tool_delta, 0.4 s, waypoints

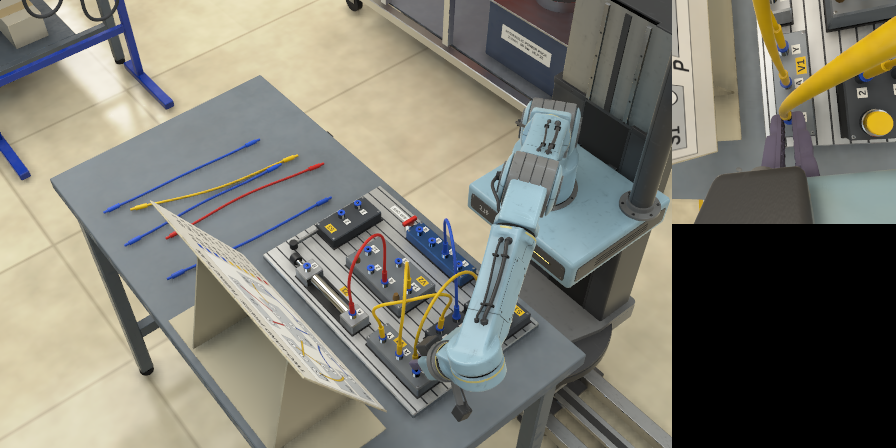R 76 1307 844, -43 77 48, 75 0 67, 8. Base. Camera 1398, -4 74 67, 100 5 0

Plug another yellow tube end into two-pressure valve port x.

R495498497501500499492 B500500500
